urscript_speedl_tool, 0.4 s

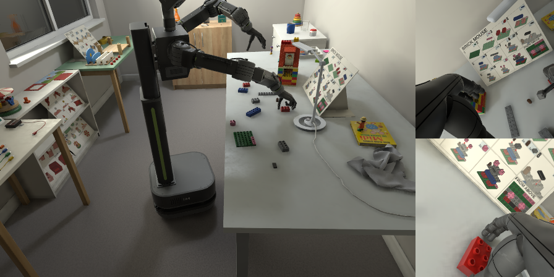R 407 765 1450, 0 100 0, 100 0 -7, 65, tips 13 0 105, 20 78 105, 5 78 105, -8 34 55, -18 33 50. L 245 456 1596, 0 100 0, -97 0 -23, 81, tips 13 10 103, 18 -89 104, 3 -90 105, -11 -90 102, -24 -88 86. Base. Camera 1527, -3 55 84, 100 6 0

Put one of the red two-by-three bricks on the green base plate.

speedl(in_tool([0.001, 0.001, 0.001, 0.00, 0.00, 0.00]), a=5) # right
rq_move(86) # right
set_thumb([0.000, 0.017, 0.000]) # right
set_index([0.000, -0.020, 0.000]) # right
set_middle([0.000, -0.021, 0.000]) # right
set_ring([0.000, 0.000, 0.000]) # right
set_little([0.000, 0.000, 0.000]) # right
speedl(in_tool([0.000, 0.000, 0.000, 0.00, 0.00, 0.00]), a=5) # left
rq_move(0) # left
set_thumb([0.000, 0.000, 0.000]) # left
set_index([0.000, 0.000, 0.000]) # left
set_middle([0.000, 0.000, 0.000]) # left
set_ring([0.000, 0.000, 0.000]) # left
set_little([0.000, 0.000, 0.000]) # left
set_base([0.000, 0.000, 0.000])
